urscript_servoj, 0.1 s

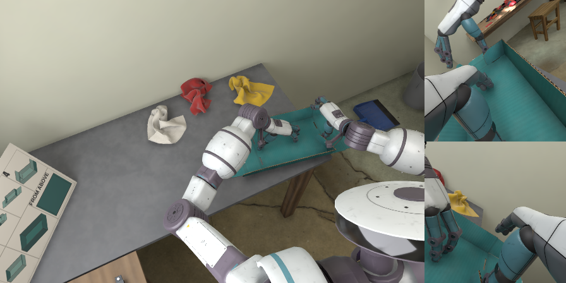R joints 57 59 -46 124 8 -62 66, 705 -264 824, 37 -1 -93, 93 -3 37, 114, tips 22 -7 153, 30 125 155, 6 130 154. L joints 78 23 -58 90 75 -71 -40, 693 -82 756, 1 -1 -100, 2 100 -1, 119, tips 21 20 148, 30 -135 150, 6 -139 149. Torso joints 403. Base. Camera 47 354 2007, 51 -12 -85, -29 -96 -4
servoj([0.9883, 1.0353, -0.8036, 2.1714, 0.1319, -1.0801, 1.1563]) # right
rq_move(11) # right
set_thumb([0.022, -0.007, 0.153]) # right
set_index([0.030, 0.125, 0.155]) # right
set_middle([0.006, 0.130, 0.154]) # right
servoj([1.3612, 0.3939, -1.0073, 1.5759, 1.3017, -1.2363, -0.7064]) # left
rq_move(0) # left
set_thumb([0.021, 0.020, 0.148]) # left
set_index([0.030, -0.135, 0.150]) # left
set_middle([0.006, -0.139, 0.149]) # left
set_torso([0.403])
set_base([0.000, 0.000, 0.0000])

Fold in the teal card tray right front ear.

servoj([0.9898, 1.0702, -0.7819, 2.1578, 0.1709, -1.0444, 1.1502]) # right
rq_move(0) # right
set_thumb([0.021, -0.013, 0.153]) # right
set_index([0.030, 0.130, 0.153]) # right
servoj([1.3538, 0.3888, -1.0186, 1.5509, 1.2992, -1.2373, -0.7218]) # left
set_thumb([0.021, 0.018, 0.149]) # left
set_middle([0.006, -0.136, 0.150]) # left
